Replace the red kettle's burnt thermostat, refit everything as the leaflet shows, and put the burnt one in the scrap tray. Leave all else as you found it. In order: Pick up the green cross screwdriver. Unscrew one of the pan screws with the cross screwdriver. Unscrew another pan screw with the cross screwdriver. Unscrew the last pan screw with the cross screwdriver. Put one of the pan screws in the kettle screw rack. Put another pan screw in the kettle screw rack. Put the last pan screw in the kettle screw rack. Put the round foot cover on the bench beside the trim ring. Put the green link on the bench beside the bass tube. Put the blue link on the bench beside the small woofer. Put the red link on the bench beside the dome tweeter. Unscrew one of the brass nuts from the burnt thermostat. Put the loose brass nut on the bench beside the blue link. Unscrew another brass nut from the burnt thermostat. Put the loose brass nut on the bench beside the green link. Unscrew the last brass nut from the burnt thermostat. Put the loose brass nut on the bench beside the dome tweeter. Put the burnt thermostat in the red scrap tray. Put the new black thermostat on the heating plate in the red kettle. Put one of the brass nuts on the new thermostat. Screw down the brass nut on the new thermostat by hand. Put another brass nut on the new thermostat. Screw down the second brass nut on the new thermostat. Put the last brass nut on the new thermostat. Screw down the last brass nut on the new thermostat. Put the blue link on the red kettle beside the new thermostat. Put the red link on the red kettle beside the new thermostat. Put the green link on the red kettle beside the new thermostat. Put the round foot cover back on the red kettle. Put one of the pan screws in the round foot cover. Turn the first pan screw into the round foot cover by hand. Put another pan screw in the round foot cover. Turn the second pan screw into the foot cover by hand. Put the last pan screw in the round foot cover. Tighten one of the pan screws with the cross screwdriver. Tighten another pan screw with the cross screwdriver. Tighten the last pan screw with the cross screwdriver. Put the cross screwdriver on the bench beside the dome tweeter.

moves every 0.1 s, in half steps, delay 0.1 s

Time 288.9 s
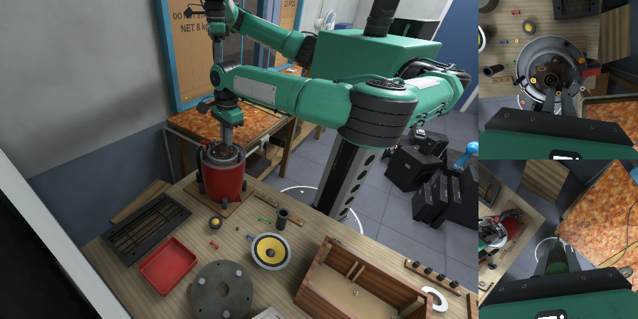C537 R486549470500600500477500597029e501521557 L498596401500600500440500580010e566536338

hold
L503498498500480500500
L503498498500440500500
L503498498500410500500e498490504
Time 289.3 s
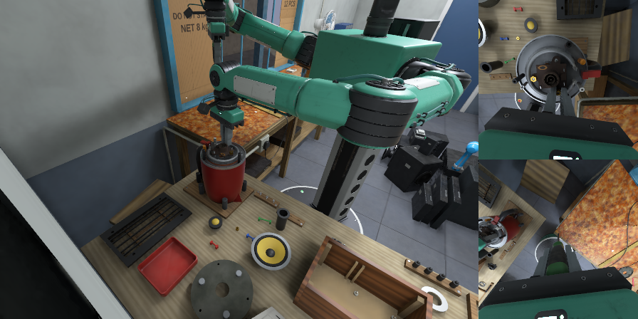C537 R486549470500600500477500597029e501521557 L498596401500600500424500566009e566535338

L503498498500400500500
L503498498500400500500
L502498499500400500500
L502498499500400500500
